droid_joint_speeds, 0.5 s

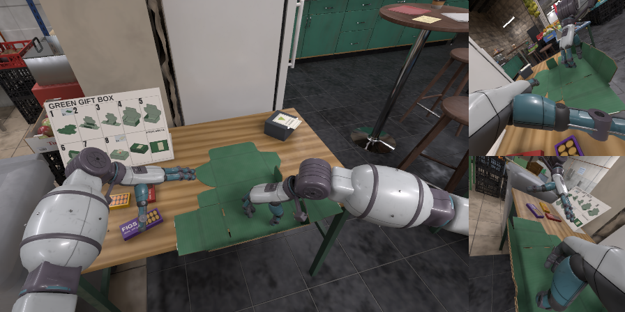R joints 61 35 -63 105 44 -57 13, 651 4 817, 1 2 -100, 68 73 2, 56, tips 22 20 153, 30 96 154, 6 96 154. L joints 60 37 -29 68 86 -78 -67, 792 308 856, 3 -11 -99, -29 95 -12, 119, tips 127 24 96, 38 -179 117, 6 -190 125. Torso joints 508. Base. Camera 243 205 1505, 71 -20 -68, -28 -96 -1

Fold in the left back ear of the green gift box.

[-0.10, 0.02, -0.03, 0.04, -0.28, 0.17, 0.06, 0.53, 0.000, 0.000, 0.000, 0.000, 0.000, 0.000, 0.000, 0.000, 0.000, 0.11, -0.13, -0.04, -0.55, 0.08, -0.19, -0.68, 0.00, 0.025, -0.018, -0.039, 0.000, 0.000, 0.000, 0.000, 0.000, 0.000, -0.002, 0.000, 0.000, 0.000]
